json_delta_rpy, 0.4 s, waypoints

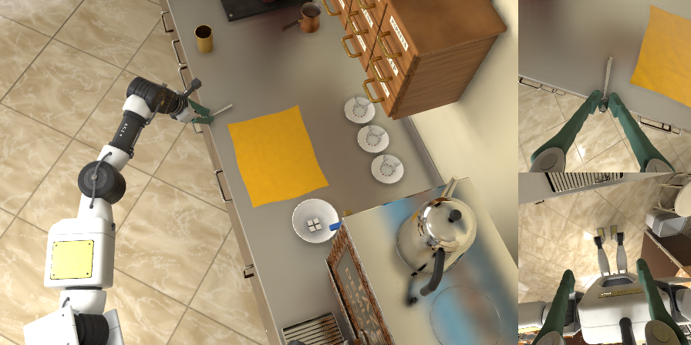R 473 34 283, -36 1 -93, 0 -100 -1, 124. L 592 902 18, 54 9 -84, 16 -99 0, 17. Camera 473 -31 1591, 13 39 -91, 95 -31 0

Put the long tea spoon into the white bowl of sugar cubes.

{"right": {"position": {"x": 0.5, "y": 0.1, "z": -0.3}}, "left": {"position": {"x": -2.8, "y": 0.5, "z": -2.2}, "rotation": {"roll": -0.2, "pitch": -0.8, "yaw": 0.0}, "grip": 0.22}}
